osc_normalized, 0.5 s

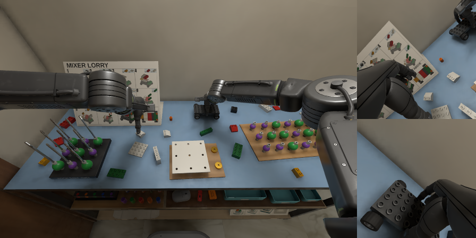R 666 -144 50, 1 0 -100, 100 -3 1, 40, tips 12 2 105, 12 73 105, 5 38 52, -9 35 47, -18 35 43. L 457 126 187, 0 0 -100, -100 0 0, 81, tips 13 10 103, 18 -89 104, 3 -90 105, -11 -90 102, -24 -88 86. Base. Head 0 46. Camera 135 0 522, 70 0 -72, 0 -100 0

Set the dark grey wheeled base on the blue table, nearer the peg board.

[-0.002, -0.003, -0.033, 0.000, 0.000, 0.000, 0.38, 0.000, 0.000, 0.000, 0.000, 0.000, 0.000, 0.000, 0.000, 0.000, 0.000, 0.000, 0.000, 0.000, 0.000, 0.000, 0.000, 0.000, 0.000, 0.000, 0.000, 0.000, -1.00, 0.000, 0.000, 0.000, 0.000, 0.000, 0.000, 0.000, 0.000, 0.000, 0.000, 0.000, 0.000, 0.000, 0.000, 0.000, 0.000, 0.000, 0.000, 0.000, 0.000]
